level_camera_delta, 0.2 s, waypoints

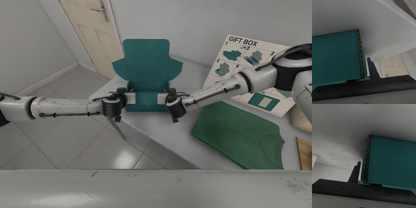R 71 456 420, -1 56 83, -100 0 0, 26. L -157 454 423, 0 56 83, -100 0 0, 26. Base. Head 0 54. Camera 490, 0 81 58, 100 0 0

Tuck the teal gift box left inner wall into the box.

R500496500500500500500 L499496500500500500500 B500500500 E499500
